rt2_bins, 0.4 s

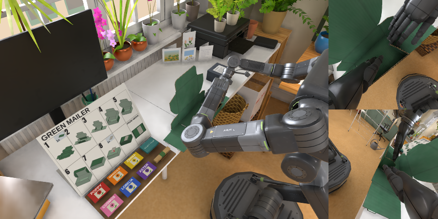R 458 -192 741, 0 7 -100, 2 100 7, 29, tips 56 104 74, 27 142 98, 4 154 102, -17 145 97, -40 123 85. L 372 8 780, -49 0 -87, -87 0 49, 29, tips 56 -104 74, 27 -144 97, 4 -153 102, -18 -145 97, -40 -123 85. Base. Camera 52 760 1609, 48 -54 -69, -76 -65 -2

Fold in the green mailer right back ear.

0 135 97 129 129 128 134 177 128 128 128 128 130 126 128 128 128 128 128 128 128 128 128 128 128 128 128 128 128 217 128 128 128 128 128 128 128 129 129 128 128 128 128 128 128 128 128 128
